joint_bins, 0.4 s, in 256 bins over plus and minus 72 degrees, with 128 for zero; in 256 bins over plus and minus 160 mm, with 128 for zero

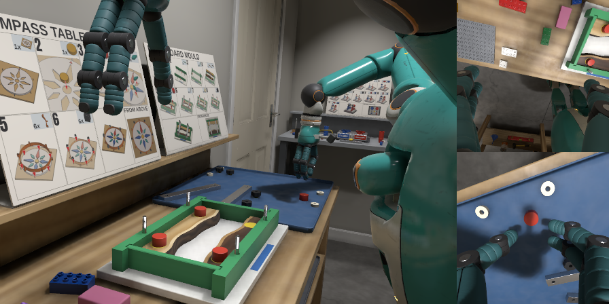R joints 59 125 -61 133 106 -64 -39, 278 -430 953, 0 0 -100, 41 91 0, 38, tips 0 -28 145, 12 27 146, -12 27 147. L joints 115 79 -66 83 -72 115 -54, 470 337 1199, 0 0 -100, 0 -100 0, 126, tips 0 75 145, 12 -74 147, -12 -74 147. Torso joints 460. Base. Camera 298 702 1218, 19 -96 -19, -98 -20 5

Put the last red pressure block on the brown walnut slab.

122 123 124 128 118 136 133 76 128 128 128 128 128 128 128 128 128 128 128 128 128 128 128 128 255 128 128 128 128 128 128 128 128 128 128 128 128 128
